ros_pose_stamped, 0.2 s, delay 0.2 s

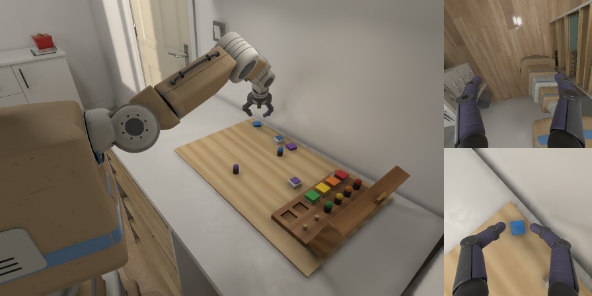R 380 -785 63, 43 -25 -87, -49 -87 0, 43, tips 0 -30 146, 0 29 147. L 454 279 250, 0 0 -100, 0 -100 0, 126, tips 0 75 146, 0 -74 147. Base. Camera -452 -269 577, 75 -32 -58, -40 -92 -1
right_pose: {position: {x: 0.3796, y: -0.7852, z: 0.0630}, orientation: {x: 0.934, y: -0.247, z: 0.250, w: 0.066}}
right_gripper: {position: 0.0425}
right_thumb: {thumb_x: 0.0000, thumb_y: -0.0299, thumb_z: 0.1458}
right_index: {index_x: 0.0000, index_y: 0.0292, index_z: 0.1468}
left_pose: {position: {x: 0.4537, y: 0.2790, z: 0.2496}, orientation: {x: -1.000, y: 0.000, z: 0.001, w: 0.001}}
left_gripper: {position: 0.1261}
left_thumb: {thumb_x: 0.0000, thumb_y: 0.0746, thumb_z: 0.1460}
left_index: {index_x: 0.0000, index_y: -0.0740, index_z: 0.1466}
base: {forward: 0.0000, left: 0.0000, turn_left: 0.000}

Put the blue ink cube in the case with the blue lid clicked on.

right_pose: {position: {x: 0.3787, y: -0.7851, z: 0.0543}, orientation: {x: 0.934, y: -0.247, z: 0.250, w: 0.066}}
right_gripper: {position: 0.0422}
right_thumb: {thumb_x: 0.0000, thumb_y: -0.0300, thumb_z: 0.1458}
right_index: {index_x: 0.0000, index_y: 0.0289, index_z: 0.1467}
left_pose: {position: {x: 0.4536, y: 0.2792, z: 0.2496}, orientation: {x: -1.000, y: 0.000, z: 0.001, w: 0.001}}
base: {forward: 0.0000, left: -0.0001, turn_left: 0.000}
